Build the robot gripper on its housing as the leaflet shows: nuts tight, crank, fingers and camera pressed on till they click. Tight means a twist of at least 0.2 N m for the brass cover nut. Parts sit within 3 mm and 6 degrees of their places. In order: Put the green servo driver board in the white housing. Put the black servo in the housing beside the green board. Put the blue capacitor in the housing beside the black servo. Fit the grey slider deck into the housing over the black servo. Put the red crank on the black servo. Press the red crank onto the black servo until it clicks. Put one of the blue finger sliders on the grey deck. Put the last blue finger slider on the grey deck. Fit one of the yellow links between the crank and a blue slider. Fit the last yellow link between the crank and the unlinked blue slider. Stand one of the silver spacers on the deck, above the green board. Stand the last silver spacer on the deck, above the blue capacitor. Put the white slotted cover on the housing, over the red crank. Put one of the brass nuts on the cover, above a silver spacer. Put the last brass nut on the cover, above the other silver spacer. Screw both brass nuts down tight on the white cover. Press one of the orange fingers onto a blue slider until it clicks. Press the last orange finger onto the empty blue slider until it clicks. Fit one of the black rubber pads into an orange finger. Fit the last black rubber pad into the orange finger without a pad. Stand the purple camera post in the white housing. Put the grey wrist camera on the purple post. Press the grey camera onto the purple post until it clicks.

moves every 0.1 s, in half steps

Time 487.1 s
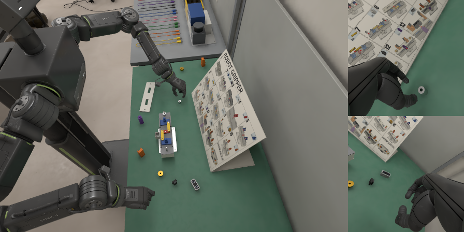C556 R460674286500600500600500510009t515524591i515554591m505537562r492534556l482533550e365626262 L492711427500600500405500532016t513480604i512441606m505463562r492466556l482467550e430635491

L493544482
L494550489
L497546494
L497536500
hold
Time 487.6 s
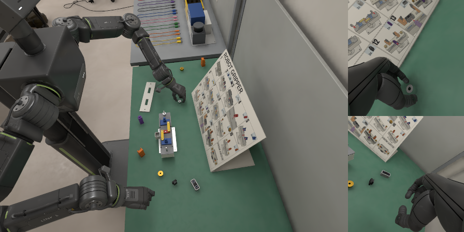C556 R460675285500600500600500510009t515524591i515554591m505537562r492534556l482533550e365626262 L491720425499600500405499532016t513480604i512441606m505463562r492466556l482467550e430641488

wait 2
L499500501
L499500501
hold
Lt500497500i500505499
Lt500495500i501507499
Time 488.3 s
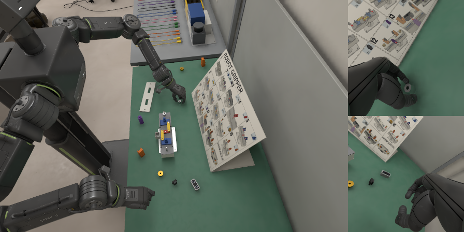C556 R460675285500600500600500510009t515524591i515554591m505537562r492534556l482533550e365626262 L491721425500600500405499532015t513480604i512442606m505463562r492466556l482467550e430642487

hold
Lt500496500i500504500
Lt500496500i500503500
Lt500496500i500503500
Lt499500500i499500500
Lt500496499i500505499m500500499r500500499l501500499
